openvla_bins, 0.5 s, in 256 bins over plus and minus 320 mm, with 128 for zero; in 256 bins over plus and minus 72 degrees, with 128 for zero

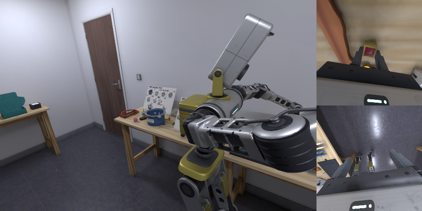R 499 123 317, 8 94 33, -63 31 -71, 110. L 934 208 1178, 8 94 33, 58 23 -78, 34. Base. Camera 699, -9 -94 -33

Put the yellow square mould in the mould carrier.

128 128 128 128 128 128 255 125 105 119 128 129 128 55 128 128 128
